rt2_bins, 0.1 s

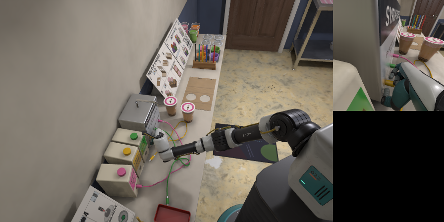R 387 -682 43, 38 -37 -85, -69 -72 0, 15, tips 18 26 107, 17 69 107, 7 43 72, -10 40 67, -22 39 58. Base. Camera 511 68 1099, -20 -64 -74, -91 40 -10

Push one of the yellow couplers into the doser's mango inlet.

0 128 128 129 128 128 128 215 128 128 128 128 128 129 128 128 128 128 128 128 128 128 129 128 128 128
